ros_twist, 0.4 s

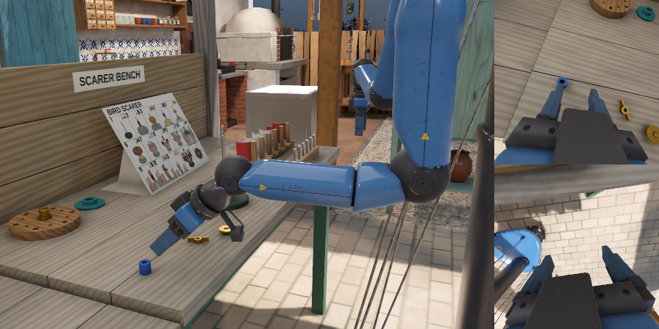R 242 -703 126, 0 0 -100, 0 -100 0, 94. L 528 247 61, 71 -1 -71, -1 -100 0, 50. Base. Camera 77 982 464, 33 -90 -27, -94 -34 -2

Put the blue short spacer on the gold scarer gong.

right_twist: {linear: {x: 0.000, y: 0.000, z: 0.000}, angular: {x: 0.00, y: 0.00, z: 0.00}}
right_gripper: {position: 0.094}
left_twist: {linear: {x: 0.009, y: 0.071, z: -0.032}, angular: {x: 0.00, y: -0.01, z: 0.12}}
left_gripper: {position: 0.050}
cmd_vel: {linear: {x: 0.000, y: 0.000}, angular: {z: 0.000}}
